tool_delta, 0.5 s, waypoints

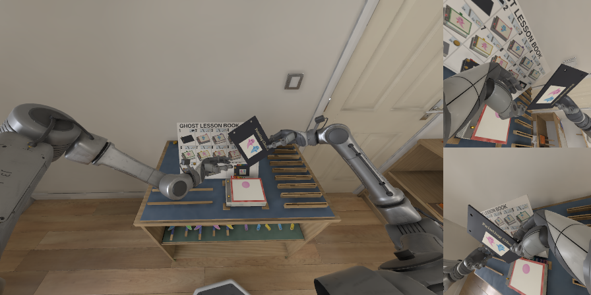R 201 411 473, -88 39 -28, -18 28 94, 0, tips 17 43 134, 24 59 135, 7 56 135, -12 55 131. L 26 463 419, 99 5 15, 16 -38 -91, 36, tips 14 -25 134, 26 -77 135, 7 -77 135, -11 -44 71. Base. Head -12 41. Camera 1466, 0 67 75, 100 0 0

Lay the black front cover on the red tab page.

R501500505501503500500t495522491i498487494m499492496r500499499 L501500520500498502499t499500500r500500500 B500500500
